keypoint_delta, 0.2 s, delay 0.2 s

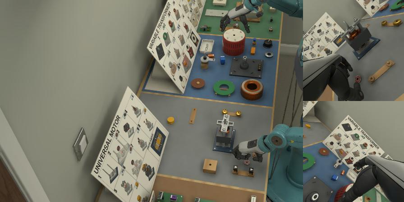R 271 1231 1597, 0 100 0, -97 0 26, 96, tips 15 -12 123, 21 106 124, 4 106 125. L 243 1409 987, 0 100 0, 97 0 -26, 25, tips 16 -19 107, 16 -73 108, 6 -43 74. Base. Camera 2280, -7 72 69, 100 10 0

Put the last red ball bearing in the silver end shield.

R500500500 L500511500495499500504499498t500499499i500503500m500500500
